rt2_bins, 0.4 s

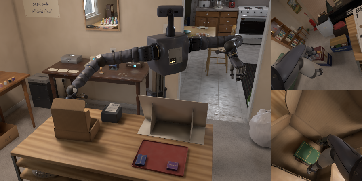R 69 -807 64, 1 -1 -100, 74 -68 1, 96, tips 15 -9 124, 21 102 125, 3 102 126, -13 103 122, -27 100 105. L 499 196 305, 14 -4 -99, -94 31 -14, 41, tips 15 -19 124, 21 -75 125, 4 -75 125, -12 -76 122, -28 -77 109. Base. Camera 1455 -1109 945, -78 45 -43, 51 86 -3

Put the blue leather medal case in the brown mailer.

0 130 163 157 128 128 128 1 128 128 128 128 128 128 128 128 128 128 128 128 128 128 128 128 128 128 128 128 128 146 128 128 128 128 128 128 128 128 128 128 128 128 128 128 128 128 128 128
